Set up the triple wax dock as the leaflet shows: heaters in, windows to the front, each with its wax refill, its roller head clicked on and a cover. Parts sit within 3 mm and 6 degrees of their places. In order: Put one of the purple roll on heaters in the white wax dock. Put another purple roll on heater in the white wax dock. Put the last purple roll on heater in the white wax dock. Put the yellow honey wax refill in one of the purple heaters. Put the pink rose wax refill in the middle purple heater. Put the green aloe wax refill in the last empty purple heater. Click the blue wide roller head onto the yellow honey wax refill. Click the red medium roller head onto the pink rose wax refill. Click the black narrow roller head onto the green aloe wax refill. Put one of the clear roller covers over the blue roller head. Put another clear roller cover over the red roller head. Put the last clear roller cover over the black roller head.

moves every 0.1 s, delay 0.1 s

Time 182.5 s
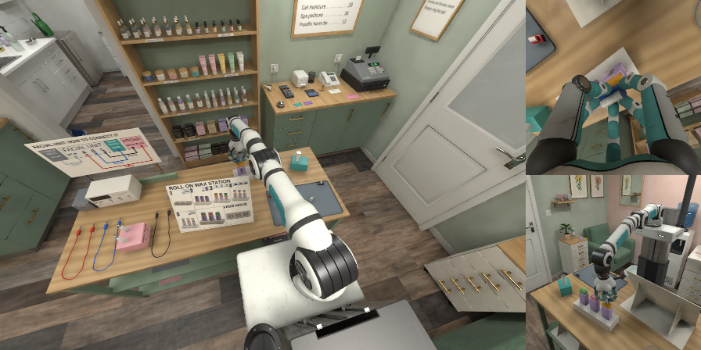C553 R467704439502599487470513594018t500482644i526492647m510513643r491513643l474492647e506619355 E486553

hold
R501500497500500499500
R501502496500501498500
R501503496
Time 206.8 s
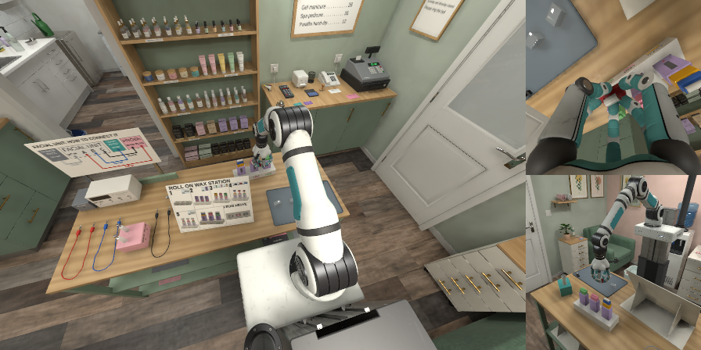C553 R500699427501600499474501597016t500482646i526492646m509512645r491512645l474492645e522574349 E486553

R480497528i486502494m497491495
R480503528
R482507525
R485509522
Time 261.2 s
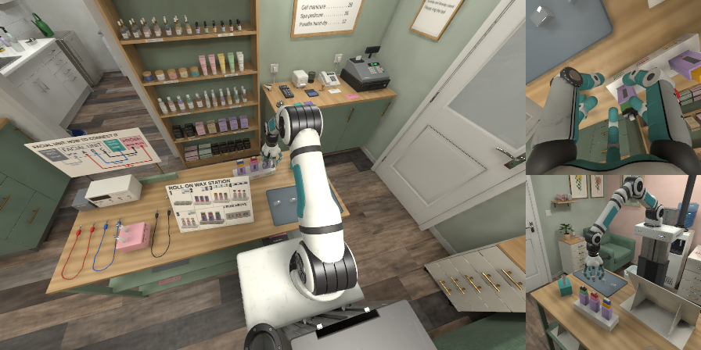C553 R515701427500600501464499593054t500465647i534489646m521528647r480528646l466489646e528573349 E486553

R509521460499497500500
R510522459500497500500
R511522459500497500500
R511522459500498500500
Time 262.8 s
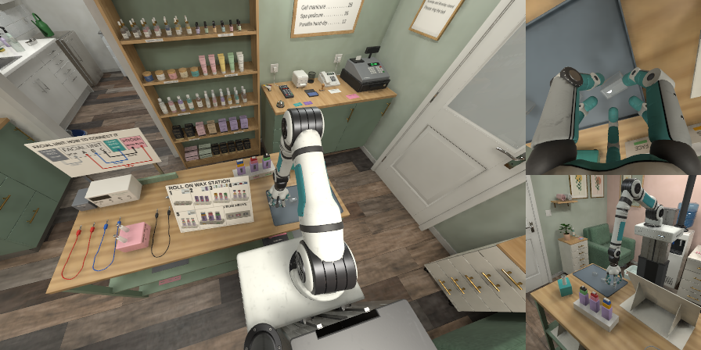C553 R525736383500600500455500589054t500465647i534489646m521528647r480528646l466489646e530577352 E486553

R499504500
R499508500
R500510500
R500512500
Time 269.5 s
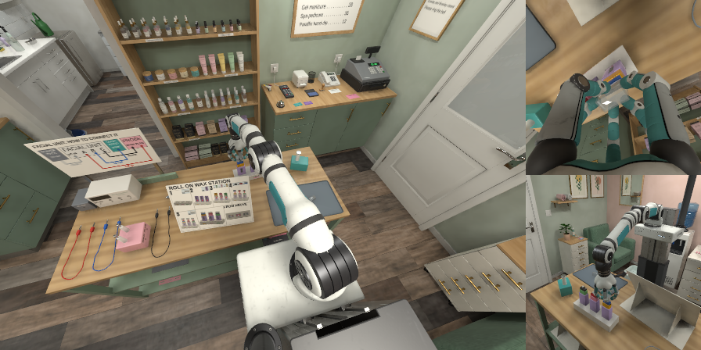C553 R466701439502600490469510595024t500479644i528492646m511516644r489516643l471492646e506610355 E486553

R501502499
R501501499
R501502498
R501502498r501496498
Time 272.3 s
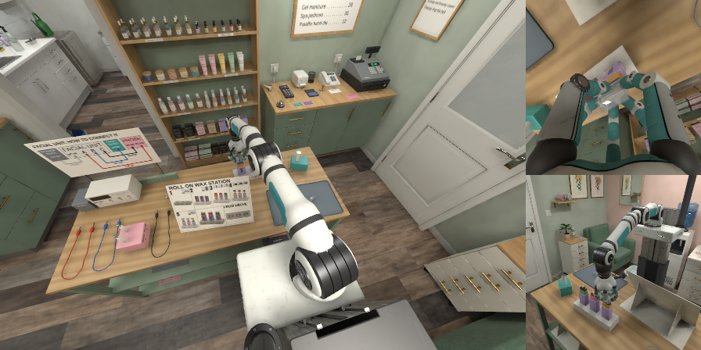C553 R466703438502600490469510595024t500479644i528491646m512516644r489516643l471492646e505612355 E486553

R502500498
hold
hold
Ri487504495
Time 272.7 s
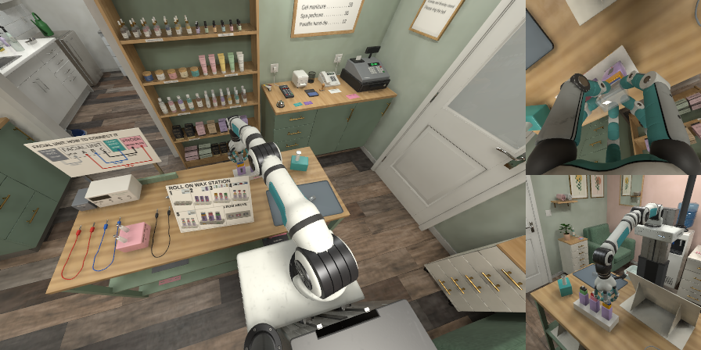C553 R466703438502600490469510595024t500479644i528491646m512516644r489516643l471492646e505612355 E486553

hold
hold
R502499498m499496498
R502500498
R502500498
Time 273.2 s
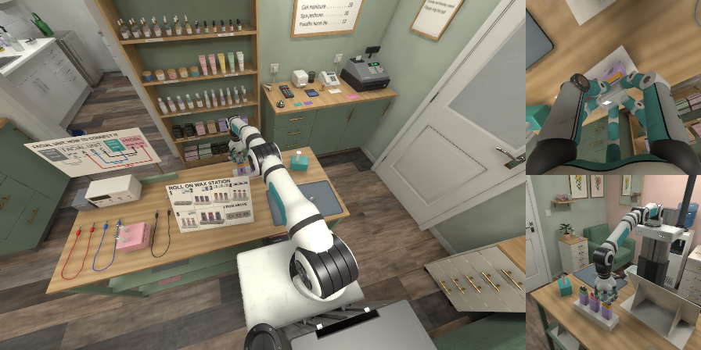C553 R466704438502600490469510595024t500479644i528492646m512516644r489516643l471492646e505612355 E486553

R502501498
hold
R502501498
hold
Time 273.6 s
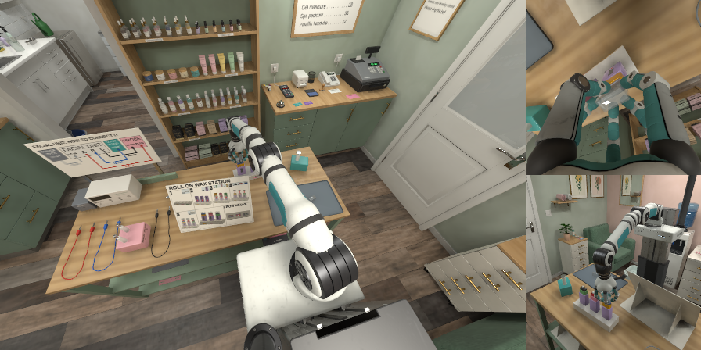C553 R466704438502600490469510595024t500479644i528492646m512516644r489516643l471492646e505612355 E486553

R501500498
R501500498
R502501498
R502502499
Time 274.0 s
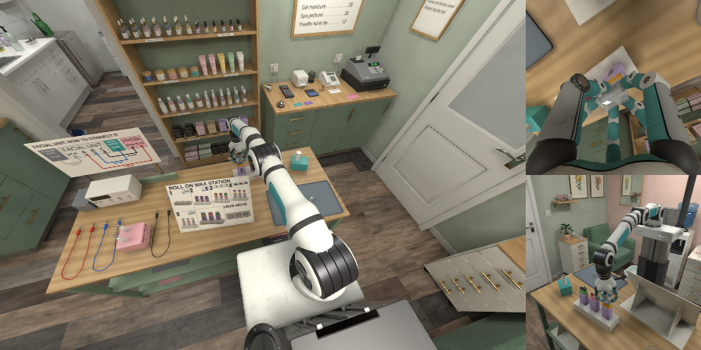C553 R466705438502600490469510595024t500479644i528492646m512516644r489516643l471492646e505613355 E486553

hold
R502501498
R502500499
R501500499
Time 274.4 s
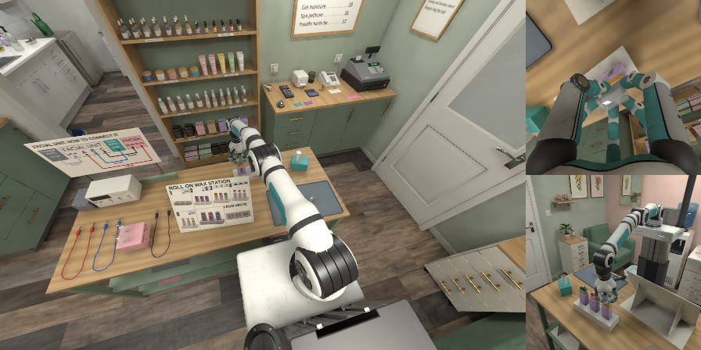C553 R467706438502600490469510595024t500479644i528492646m512516644r489516643l471492646e505613355 E486553

R501501498
hold
R502500498
R502500499i486503494
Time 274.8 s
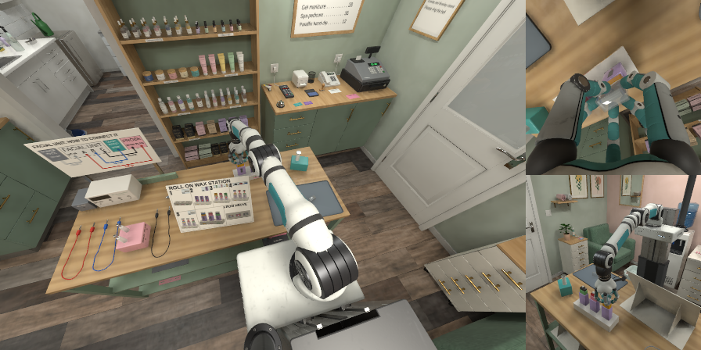C553 R466707438502600490469510595024t500479644i528492646m512516644r489516643l471492646e505614355 E486553

R502501499
R502501499
R502502499
hold
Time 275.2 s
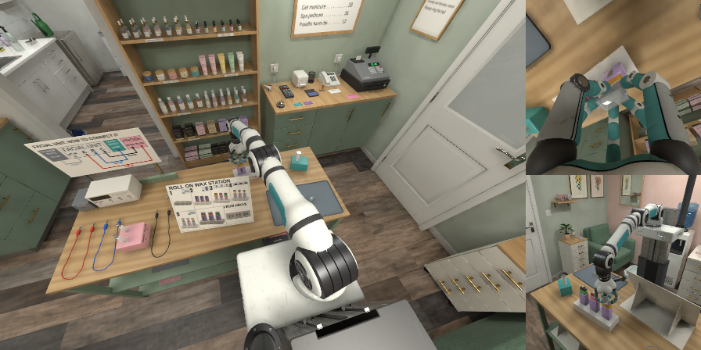C553 R466707439502600491469510595024t500479644i528491646m512516644r489516643l472492646e505615355 E486553

R502499498l513503495
Rm500497499
hold
hold
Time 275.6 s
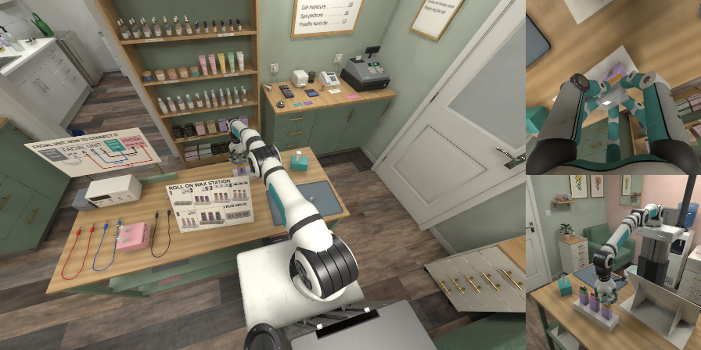C553 R466707439502600490469510595024t500479644i528491646m512516644r489516643l472492646e505615355 E486553

Rr500497499
hold
Rt500504498i484504493m498494497r502495498l516504493
Rt500507496i479506490m495490495r505490495l521506490
R502500498t500508496i478506489m494489494r506490494l522506489
Rm495490494
R501501498
hold
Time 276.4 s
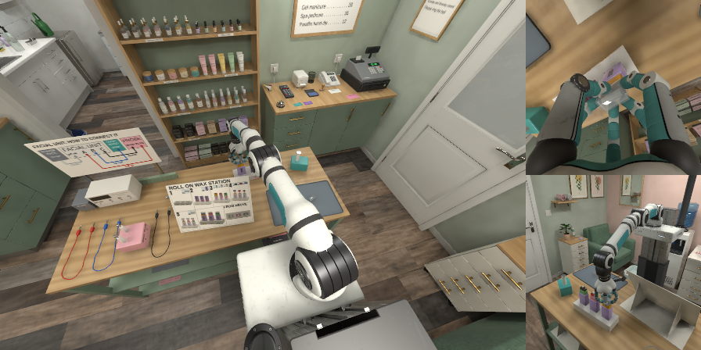C553 R466707438502600490469510595022t500480644i528491646m511515644r489515643l472492646e505615355 E486553

R501502498r504490495
hold
R502503498
R502504498
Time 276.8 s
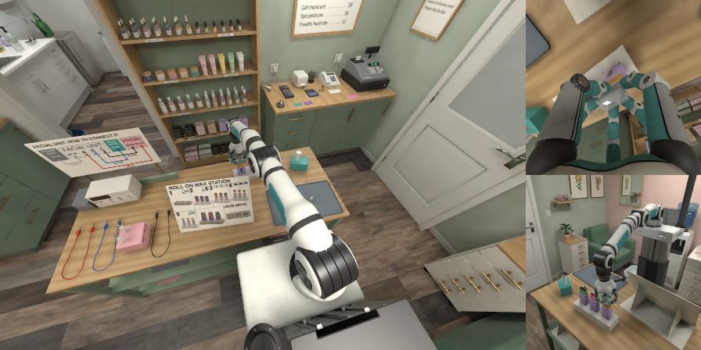C553 R466707439502600491469510595022t500480644i528491646m511515643r490515643l472492646e505616355 E486553

hold
R502505498
hold
R502506498
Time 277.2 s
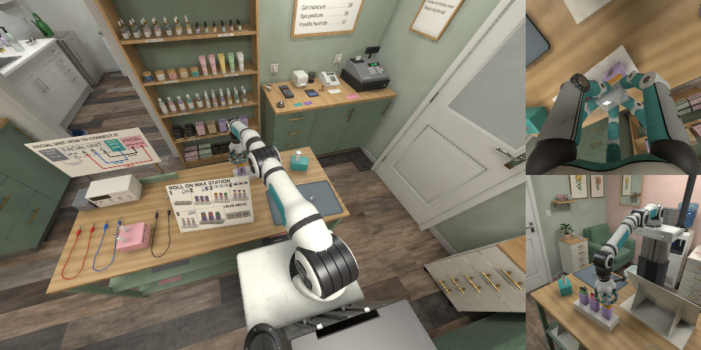C553 R466707439502600491469509595022t500480644i528491646m511515643r490515643l472492646e505616356 E486553

hold
R502507497
hold
R501499499500500500500
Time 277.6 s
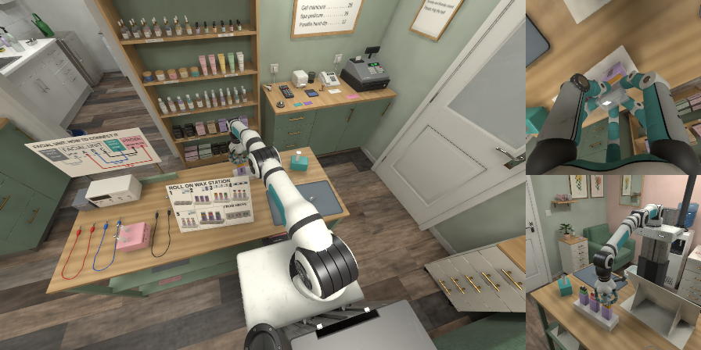C553 R466707439502600491469509595022t500480644i528491646m511515643r490515643l472492646e505617356 E486553

R502499499
hold
Ri478506489m496490495r503490495l522505490
hold
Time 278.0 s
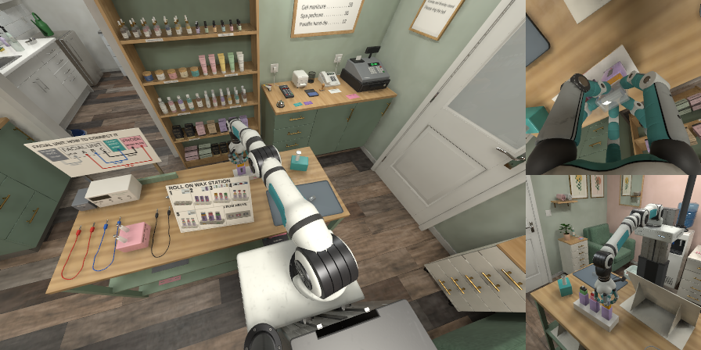C553 R466707439502600491469510595022t500480644i528491646m511515643r490515643l472492646e505616355 E486553

hold
R502499498
R502498498
R502498498
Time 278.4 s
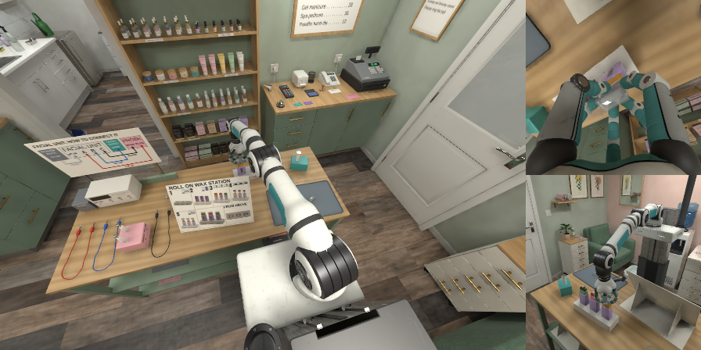C553 R466707439502600491469510595022t500480644i528492646m511515643r489515643l472492646e505615355 E486553

R502497498
hold
R501497499
R501497498
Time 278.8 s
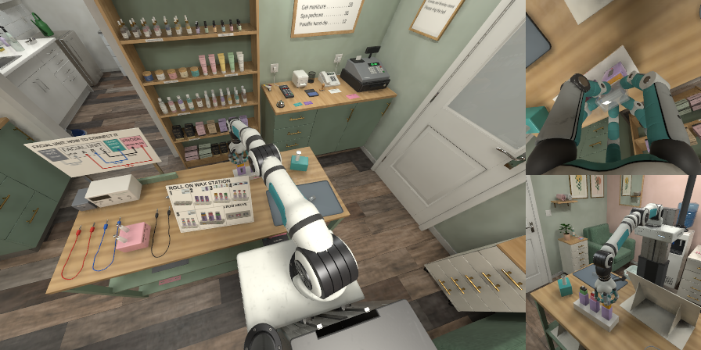C553 R467707438502600491469510595022t500480644i528492646m511515644r489515643l472492646e505614355 E486553

hold
R502497498m497490495l522505489
R502498499
hold
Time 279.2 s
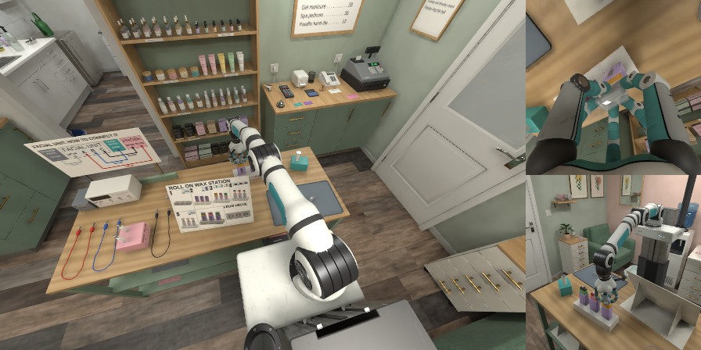C553 R467706438502600491469509595022t500480644i528492646m511515644r489515643l472492646e505613355 E486553

hold
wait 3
Rt500512493i471508483m494485491r507484490l528507484
R502500498t500513492i470508482m493484490r507483489l530508483
R502501498m493483490
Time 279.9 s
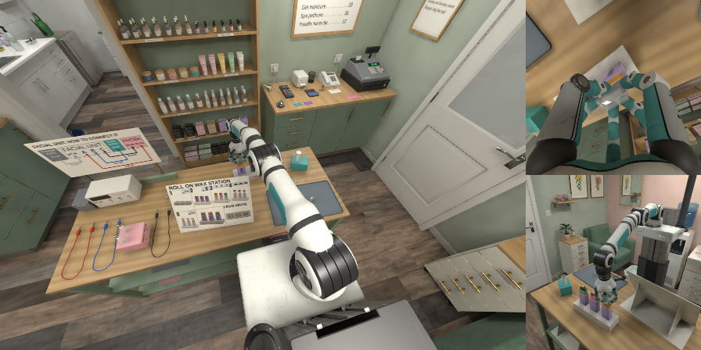C553 R467706438502600491469510595022t500480644i528492646m511515643r489515643l472492646e505614355 E486553

hold
R501500498
R501501499
R501501499
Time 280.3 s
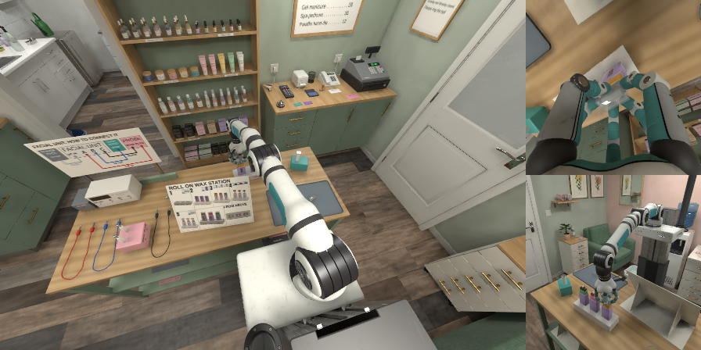C553 R466707438502600491469509595022t500480643i528492645m511515644r489515643l472492646e505614355 E486553

R502501498
hold
R502502498
R502503498
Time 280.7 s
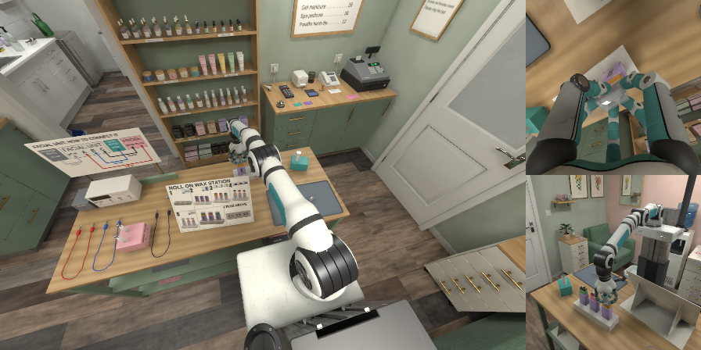C553 R466707439502600491469509595022t500480643i528492645m511515644r490515643l472492646e505615355 E486553

R502504498
hold
R502505497
R502506497
hold
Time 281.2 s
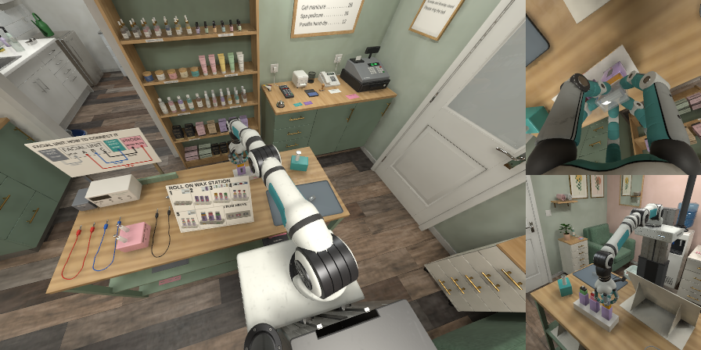C553 R466707439502600491469509595021t500480643i528491645m510515643r490515643l472492646e505615355 E486553

R502507497
hold
R502508497
R502509497
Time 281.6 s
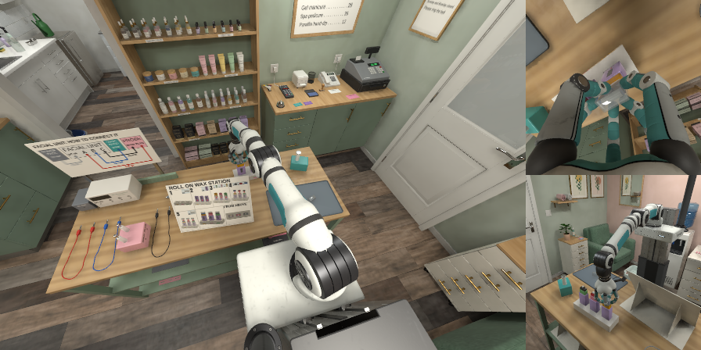C553 R466707439502600492469509595021t500480643i528491645m510515643r490515642l472492646e505616356 E486553

R502510497
Ri472509485m488484487r511485489l528509485
R502511497
R503512497
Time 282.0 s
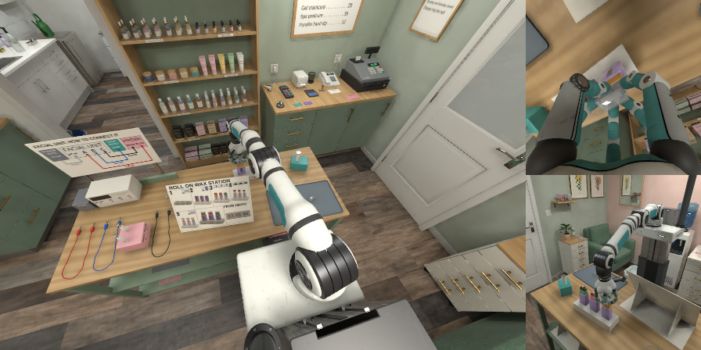C553 R466708440502600492469509595021t500480643i528491645m510515643r490515642l472492645e505617356 E486553

hold
R501500500500500500500
hold
hold
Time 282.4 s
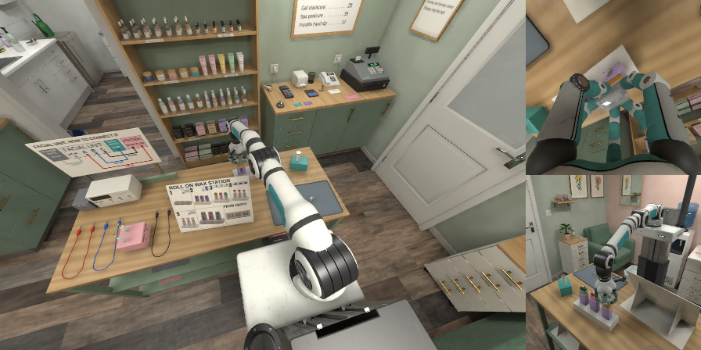C553 R466707440502600491469509595020t500481643i528492645m508515643r492515642l472492645e505617356 E486553

hold
hold
hold
hold
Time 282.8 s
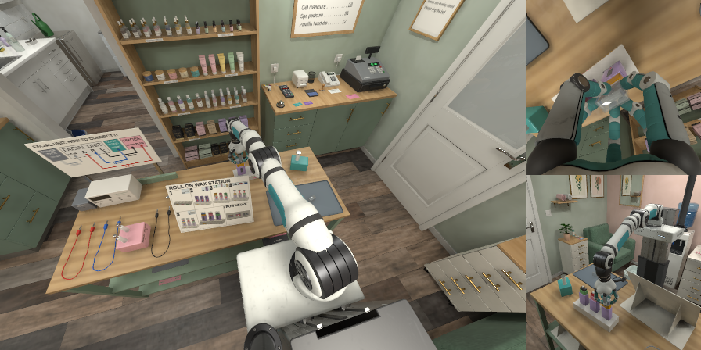C553 R466707439502600491469509595020t500481643i528492645m508515643r492515642l472492645e505617355 E486553

R502500498
R502499497t500510495i478506490m494487492r506487492l522506490
Rt500503498i492502497m498495497r502495497l508502497
Rt500499500i500500501m500501500r500501500l500500501
Ri501500500l499500500
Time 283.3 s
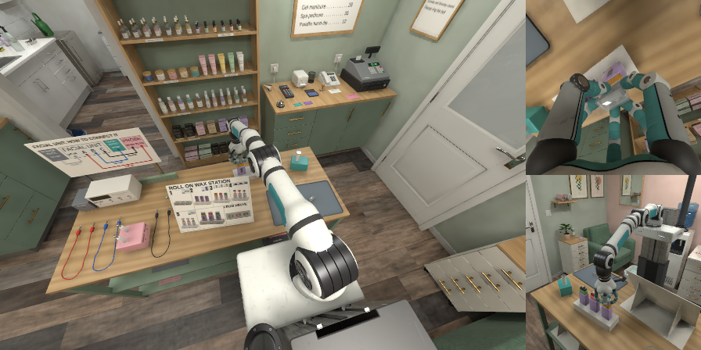C553 R466707439502600491469509595021t500480643i528492646m508516643r492516642l472492646e505615355 E486553

Rm500501500r500501500
Rt500500499i500500499m501500499r499501499l500500499
Rt500497500i502499500m502502500r498502500l498499500
Rt500490501i507497500m508509502r492509502l494497500
Rt500487502i508496500m510510503r491509503l492496500
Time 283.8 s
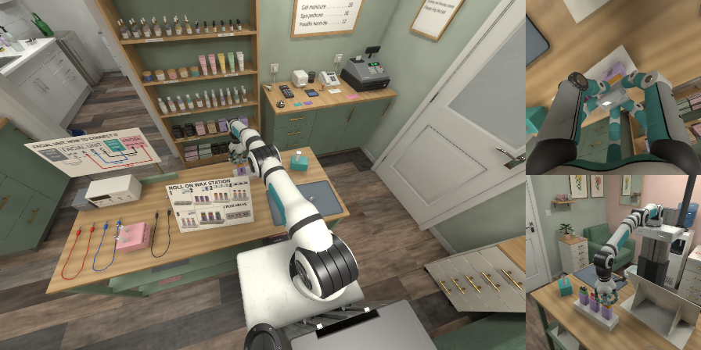C553 R466707439502600491469509595025t500478643i530492646m509517643r491518642l470492646e505615355 E486553

Rt500490502i505497500m509509503r491509503l495497500
Rt500495502i501499500m506505502r494505502l499499500
Rt500498502i498500501r496503502
Rm502502501r498502501l502501501
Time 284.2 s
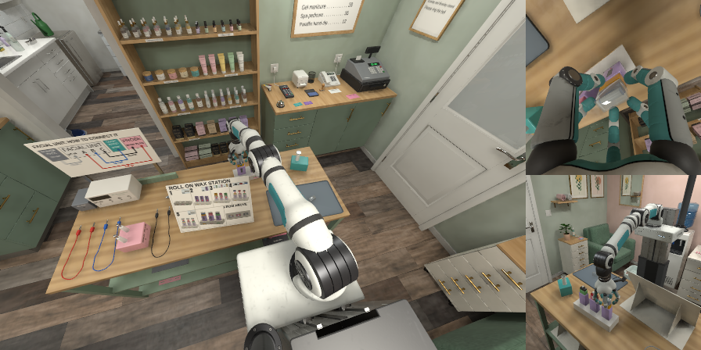C553 R466707439502600491469509595051t500466645i537488646m519527646r481527645l463488646e505615355 E486553

R502495499i498501501l502500501
R502491499
R502485498501500501500l501500500
R502481498503500501500
